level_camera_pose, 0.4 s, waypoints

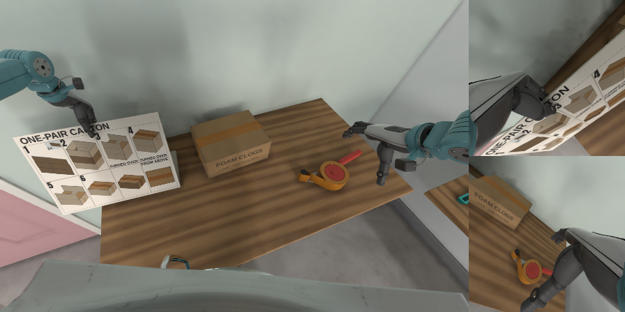R 333 413 294, 0 100 0, -19 0 98, 96, tips 15 -29 113, 21 122 114, 4 123 115. L -456 457 427, 13 87 -47, 24 -49 -84, 0, tips 15 -38 124, 22 -50 126, 4 -51 126. Base. Head 4 54. Camera 1497, 0 81 59, 100 0 0
R583603324500600500481500598096t500500500i500500500m500500500 L386614357513587453524451416000t500500500i500500500m500500500 B500500500 E500500

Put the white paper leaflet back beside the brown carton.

R583603323501600500480500598096t500499500i500501499 L386612357513586451523449417001t504465482i495525486m501514493 B500499500 E499500
